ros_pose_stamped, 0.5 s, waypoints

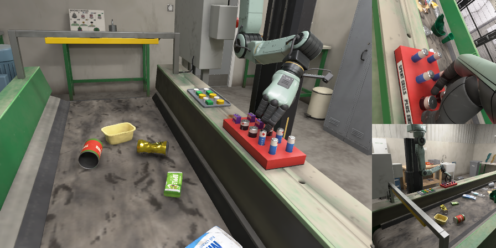R 201 424 256, 16 -21 -97, 75 67 -2, 22, tips 19 27 148, 21 83 150, 8 54 84, -13 50 75. Base. Camera 681 1051 590, -30 -86 -41, -95 30 5
pose: {position: {x: 0.2008, y: 0.4236, z: 0.2563}, orientation: {x: 0.404, y: 0.905, z: -0.063, w: 0.114}}
gripper: {position: 0.0220}
thumb: {thumb_x: 0.0194, thumb_y: 0.0273, thumb_z: 0.1483}
index: {index_x: 0.0207, index_y: 0.0833, index_z: 0.1499}
middle: {middle_x: 0.0081, middle_y: 0.0535, middle_z: 0.0840}
ring: {ring_x: -0.0135, ring_y: 0.0505, ring_z: 0.0747}
base: {forward: 0.0000, left: 0.0000, turn_left: 0.000}

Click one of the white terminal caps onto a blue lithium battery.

pose: {position: {x: 0.2005, y: 0.4238, z: 0.2832}, orientation: {x: 0.404, y: 0.905, z: -0.063, w: 0.114}}
gripper: {position: 0.0198}
thumb: {thumb_x: 0.0194, thumb_y: 0.0288, thumb_z: 0.1483}
index: {index_x: 0.0199, index_y: 0.0827, index_z: 0.1500}
middle: {middle_x: 0.0082, middle_y: 0.0536, middle_z: 0.0877}
ring: {ring_x: -0.0134, ring_y: 0.0481, ring_z: 0.0798}
base: {forward: 0.0000, left: -0.0001, turn_left: 0.000}
